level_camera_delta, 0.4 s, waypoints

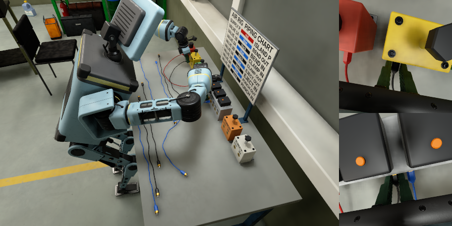R 218 813 872, 26 96 6, 22 0 -98, 15. L 132 812 1260, 25 97 6, 22 0 -98, 18. Base. Camera 861, 0 74 67, 100 0 0

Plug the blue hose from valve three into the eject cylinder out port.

R497499498500500501514 L498499499500500500511 B500500500
